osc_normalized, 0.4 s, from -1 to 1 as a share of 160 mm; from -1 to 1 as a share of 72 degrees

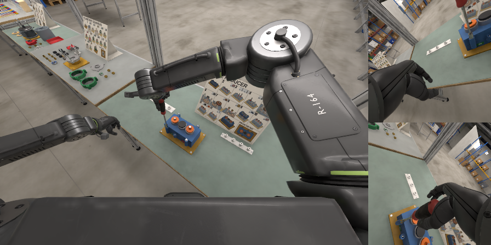R 501 109 1148, 0 -1 -100, 100 -4 0, 54, tips 13 6 104, 20 74 105, 5 72 105, -8 34 53, -18 34 48. L 421 324 1042, 0 0 -100, -99 17 0, 10, tips 13 -24 105, 13 -56 106, 5 -37 62, -9 -34 55, -18 -33 50. Base. Head 0 56. Camera 125 3 1552, 56 0 -83, 0 -100 0

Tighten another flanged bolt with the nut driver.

[0.004, 0.011, 0.003, 0.005, 0.002, 0.025, -0.38, 0.000, 0.000, 0.000, 0.000, 0.000, 0.000, 0.000, 0.000, 0.000, 0.000, -0.002, 0.009, 0.005, -0.005, 0.009, 0.000, 0.000, 0.000, 0.000, 0.000, 0.000, 0.76, 0.000, 0.000, 0.000, 0.000, 0.000, 0.000, 0.000, 0.000, 0.000, 0.000, 0.000, 0.000, 0.000, 0.000, 0.000, 0.000, 0.000, 0.000, 0.000, 0.000]
